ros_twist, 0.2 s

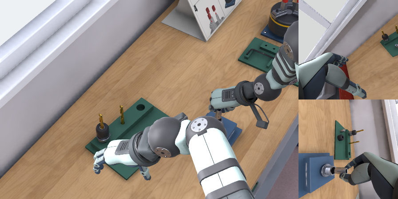R 393 -408 130, 13 -35 -93, 96 30 2, 5, tips 13 28 104, 13 53 105, 5 38 53, -8 36 47. L 509 -18 347, 0 0 -100, -100 0 0, 81, tips 13 10 103, 18 -89 104, 3 -89 105, -11 -90 102. Base. Camera 258 470 1229, 23 -59 -77, -94 -35 -1

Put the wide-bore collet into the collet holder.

right_twist: {linear: {x: -0.006, y: -0.005, z: -0.012}, angular: {x: 0.00, y: 0.00, z: 0.00}}
right_gripper: {position: 0.000}
right_thumb: {thumb_x: 0.000, thumb_y: 0.000, thumb_z: 0.000}
right_index: {index_x: 0.000, index_y: 0.000, index_z: 0.000}
right_middle: {middle_x: 0.000, middle_y: 0.000, middle_z: 0.000}
right_ring: {ring_x: 0.000, ring_y: 0.000, ring_z: 0.000}
left_twist: {linear: {x: 0.000, y: 0.000, z: 0.000}, angular: {x: 0.00, y: 0.00, z: 0.00}}
left_gripper: {position: 0.081}
left_thumb: {thumb_x: 0.000, thumb_y: 0.000, thumb_z: 0.000}
left_index: {index_x: 0.000, index_y: 0.000, index_z: 0.000}
left_middle: {middle_x: 0.000, middle_y: 0.000, middle_z: 0.000}
left_ring: {ring_x: 0.000, ring_y: 0.000, ring_z: 0.000}
cmd_vel: {linear: {x: 0.000, y: 0.000}, angular: {z: 0.00}}
